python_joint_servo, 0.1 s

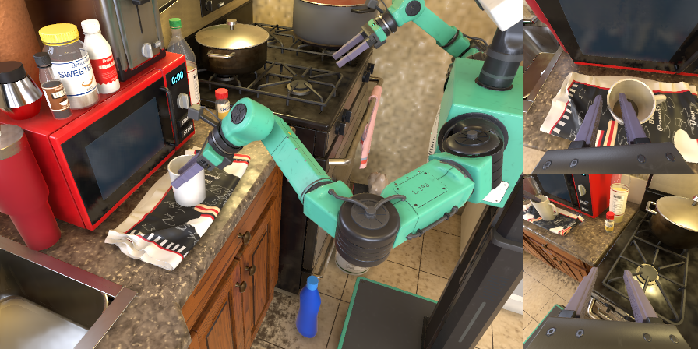R joints 145 106 -113 124 -81 73 -3, 421 -253 188, 69 33 -64, 44 -90 0, 49. L joints 73 61 -70 105 45 -72 -120, 625 307 91, 68 17 -71, 24 -97 0, 31. Torso joints 709. Camera 202 842 622, 31 -72 -62, -92 -39 0
right.servo_j([2.522, 1.857, -1.970, 2.159, -1.419, 1.266, -0.059])
right.gripper.move(0.049)
left.servo_j([1.269, 1.058, -1.215, 1.830, 0.790, -1.263, -2.092])
left.gripper.move(0.031)
torso.move(0.709)

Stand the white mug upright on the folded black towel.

left.servo_j([1.272, 1.065, -1.211, 1.844, 0.794, -1.272, -2.090])
